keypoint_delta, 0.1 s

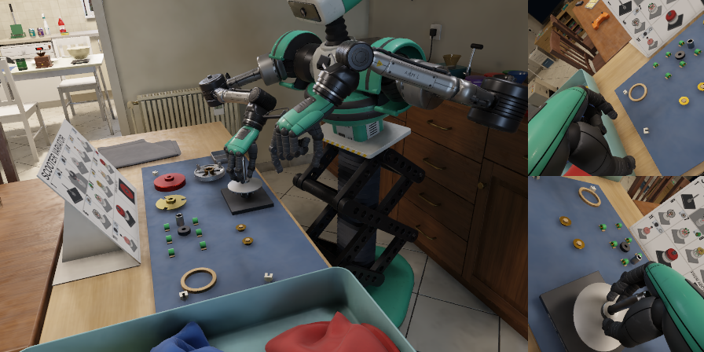R -85 484 1036, -2 100 -2, -66 -3 -75, 23, tips 14 28 124, 24 66 125, 6 67 125, -10 43 56, -22 42 51. L 44 314 714, 0 100 0, 98 0 21, 38, tips 15 -10 124, 15 -82 125, 6 -43 74, -10 -40 66, -21 -39 60. Base. Camera 572, -3 43 90, 100 6 0

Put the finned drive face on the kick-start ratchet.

R500497500504500505495500495t500494500i500505500m500505500r500500502l500500501 L500500500505500501496500499t500500500i500500500m500499499r500500499l500500500 B500500500
